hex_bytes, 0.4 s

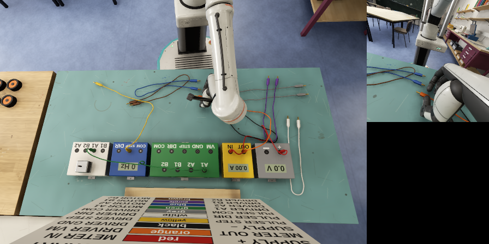R 54 762 374, -28 96 8, 26 0 97, 5, tips 25 48 154, 26 86 156, 9 62 106, -14 57 94, -30 56 84. Base. Camera 774, -4 95 32, 100 5 0

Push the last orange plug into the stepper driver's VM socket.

7F2808892800800800F6B800800800800800800800800800800800800800800800800800800
